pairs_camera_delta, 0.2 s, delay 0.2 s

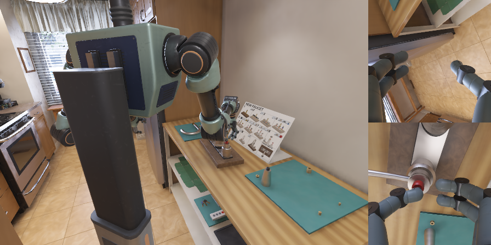R 267 106 1063, 4 93 37, 85 -23 48, 16, tips 0 -17 129, 12 16 130, -12 16 130. L -291 30 1222, 21 41 89, -19 91 -37, 60, tips 0 39 145, 12 -38 147, -12 -38 146. Base. Camera 1498, -5 -93 -37

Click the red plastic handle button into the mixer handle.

R: position x=+0 y=+3 z=+2 grip=-1 thumb thumb_x=+0 thumb_y=+0 thumb_z=+0 index index_x=+0 index_y=+1 index_z=+0 middle middle_x=+0 middle_y=+0 middle_z=+0 | L: position x=+0 y=+0 z=+0 thumb thumb_x=+0 thumb_y=+0 thumb_z=+0 index index_x=+0 index_y=+0 index_z=+0 middle middle_x=+0 middle_y=+0 middle_z=+0 | base forward=+0 left=+0 turn_left=+0.0
